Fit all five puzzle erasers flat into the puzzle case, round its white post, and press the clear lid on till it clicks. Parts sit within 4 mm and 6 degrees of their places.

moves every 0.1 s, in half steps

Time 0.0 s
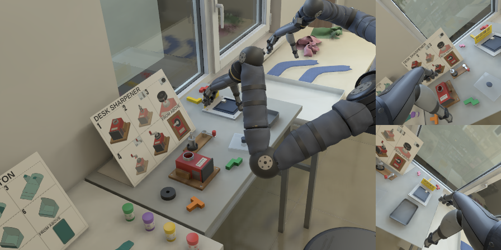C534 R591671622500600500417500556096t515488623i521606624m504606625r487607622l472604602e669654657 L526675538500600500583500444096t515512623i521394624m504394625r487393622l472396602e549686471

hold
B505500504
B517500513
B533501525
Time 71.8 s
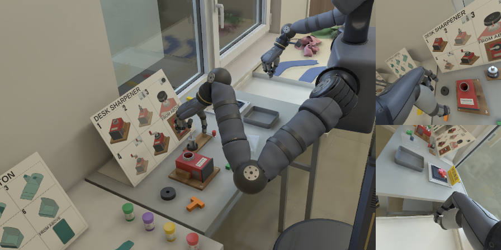C534 R593727684500600500410500456000t513542624i517550625m507545563r490543556l478542551e682652670 L495690520500600500600500493047t515497625i515413625m506456575r490460566l479461559e537681449

L496576430500444500500t500497500i500501500e538482443
L497578432500444500500t500493500i500507500e533500463
L494580430498444502500t500500499i500496500
L494578430498444502500i500496500
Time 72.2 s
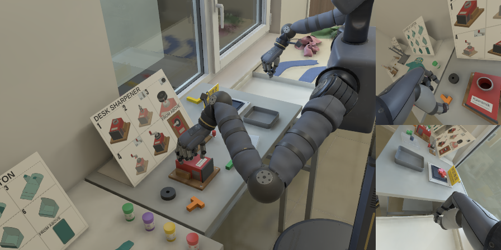C534 R593727684500600500410500456000t513542624i517550625m507545563r490543556l478542551e682652670 L494708504499600499594501535038t515491625i515418626m506456574r490460566l479461559e545680439

L497580434500446500500m500500501
L499580440500452500500
L501568458498466502500
L500554476498480502500
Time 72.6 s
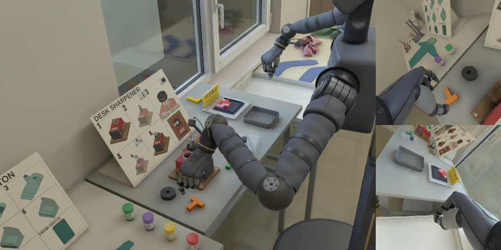C534 R593727684500600500410500456000t513542624i517550625m507545563r490543556l478542551e682652670 L494725491499600499576502565043t515493624i515413626m506456575r490460566l479461559e550683436

L499540490500490500500
L498526498
L500512502
hold
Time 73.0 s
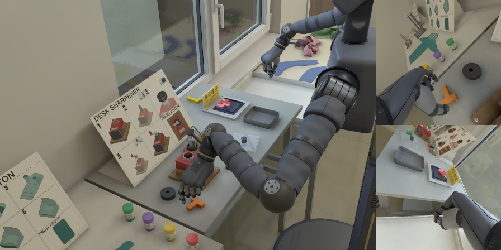C534 R593727684500600500410500456000t513542624i517550625m507545563r490543556l478542551e682652670 L493731490499600499573502569044t515493624i515413626m506456575r490460566l479461559e551686437

hold
hold
hold
L500514496
L500528494498502500500
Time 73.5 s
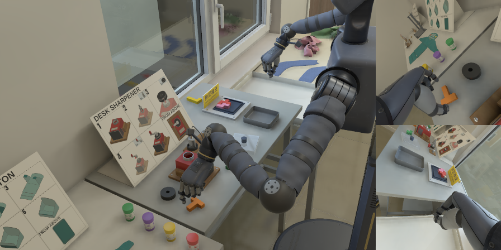C534 R593727684500600500410500456000t513542624i517550625m507545563r490543556l478542551e682652670 L493732490499600499573502569044t515493624i515413626m506456575r490460566l479461559e551686437

L502536494
L502540496500502500500
L502532498
L502520500
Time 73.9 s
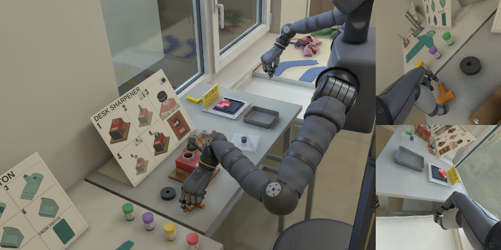C534 R593727684500600500410500456000t513542624i517550625m507545563r490543556l478542551e682652670 L494740489499600498574502567044t515493624i515413626m506456575r490460566l479461559e553688437

L500510500
hold
L500500500
hold
Lt500495500i500503500
Lt500494500i500504500
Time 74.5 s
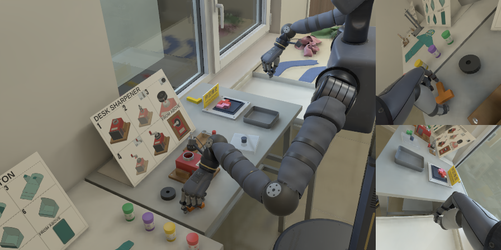C534 R593727684500600500410500456000t513542624i517550625m507545563r490543556l478542551e682652670 L494741489499600498574502568042t515492624i515414626m506456575r490460566l479461559e553688437

Lt500494500i500504500
Lt500496500i500504500
Lt500497500i500505500
Lt500497500i500505500
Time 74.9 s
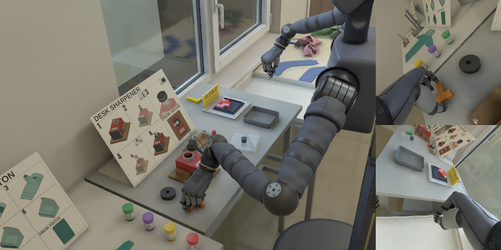C534 R593727684500600500410500456000t513542624i517550625m507545563r490543556l478542551e682652670 L494741489499600498574502568033t515486624i515420626m506456575r490460566l479461559e553688437

Lt500496500i500501500
Li500504500m500500499
Lt501492499i501509499m500500497r500500498l500500498
Lt501488499i501514498r500500497
L500496500i501513498m500500497r500500497l501500497
L500482500t500486498i501514498m500500497r500500497
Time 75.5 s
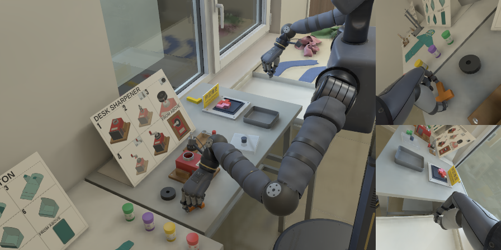C534 R593727684500600500410500456000t513542624i517550625m507545563r490543556l478542551e682652670 L494741489499600498574502568031t515485624i515422625m506456571r490460563l479461557e553688437

L502460504500502500500m500500497r500500497l501499498e492480495
L509430517500510500500m500500497r500500497l500500498
L517410533500520500500
L529414556500534498500t501486498m500500497r500499497l500500498
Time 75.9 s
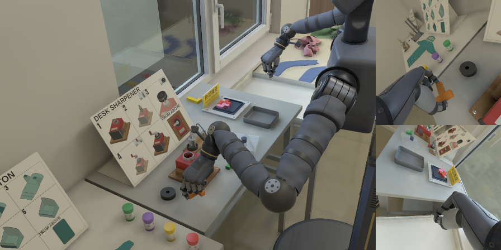C534 R593727684500600500410500456000t513542624i517550625m507545563r490543556l478542551e682652670 L495727493498600499579502561031t515485624i515422625m506456568r490460560l479460554e551684436

L540432577500546498500
L545456589500554498500m500500497r500499498l500499498
L547476591500556498500
L547490591500556498500m500499498r500499498l500499498e478516530
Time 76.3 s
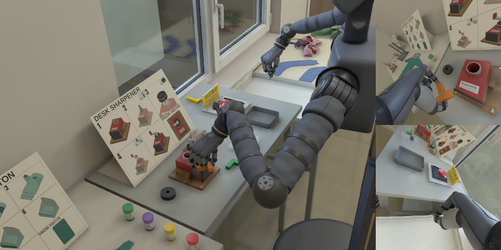C534 R593727684500600500410500456000t513542624i517550625m507545563r490543556l478542551e682652670 L505716511499600498596502527031t515485624i515422625m506456564r490459557l478460552e546685441

L548496593502556498500e479518534
L550498594502556498500e479522542
L550500594502556498500m500500499r499498500l500499500
L544502595502556500500
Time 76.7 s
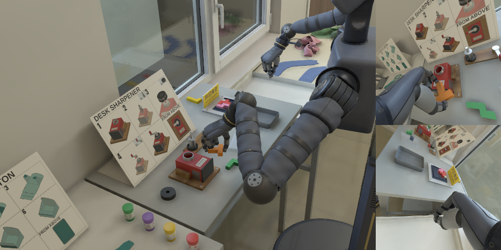C534 R593727684500600500410500456000t513542624i517550625m507545563r490543556l478542551e682652670 L517715532499600499599500483031t515485624i515422625m506455563r490458556l478459551e542690451

L540504597502556500500
L536502599502556498500
L532502602502558498500
L528502602502558500500
